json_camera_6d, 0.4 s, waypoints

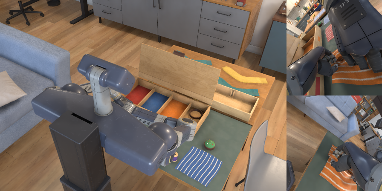R -178 190 1591, -2 74 67, -78 -43 45, 8, tips 16 41 121, 21 61 123, 4 68 125, -12 63 122, -28 65 109. L -104 128 1662, 2 75 66, -89 -28 35, 7, tips 16 -41 121, 21 -62 124, 4 -64 124, -12 -61 122, -28 -63 109. Base. Camera 1207, 0 -75 -66
{"right": {"position": [-0.178, 0.190, 1.591], "rotation": [-0.620, 0.522, -0.586, -0.785, -0.427, 0.449], "gripper": 0.008, "thumb": [0.016, 0.041, 0.121], "index": [0.021, 0.061, 0.123], "middle": [0.004, 0.068, 0.125], "ring": [-0.012, 0.063, 0.122], "little": [-0.028, 0.065, 0.109]}, "left": {"position": [-0.104, 0.128, 1.662], "rotation": [-0.451, 0.594, -0.666, -0.892, -0.281, 0.354], "gripper": 0.007, "thumb": [0.016, -0.041, 0.121], "index": [0.021, -0.062, 0.124], "middle": [0.004, -0.064, 0.124], "ring": [-0.012, -0.061, 0.122], "little": [-0.028, -0.063, 0.109]}, "base": [0.000, 0.000, 0.000]}

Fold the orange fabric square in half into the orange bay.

{"right": {"position": [-0.176, 0.191, 1.592], "rotation": [-0.626, 0.513, -0.587, -0.780, -0.414, 0.469], "gripper": 0.005, "thumb": [0.016, 0.041, 0.121], "index": [0.021, 0.060, 0.123], "middle": [0.004, 0.064, 0.124], "ring": [-0.012, 0.061, 0.122], "little": [-0.028, 0.063, 0.109]}, "left": {"position": [-0.106, 0.127, 1.665], "rotation": [-0.443, 0.593, -0.673, -0.897, -0.289, 0.336], "gripper": 0.002, "thumb": [0.016, -0.041, 0.121], "index": [0.021, -0.058, 0.124], "middle": [0.004, -0.062, 0.124], "ring": [-0.012, -0.058, 0.122], "little": [-0.028, -0.060, 0.109]}, "base": [0.000, 0.000, 0.000]}
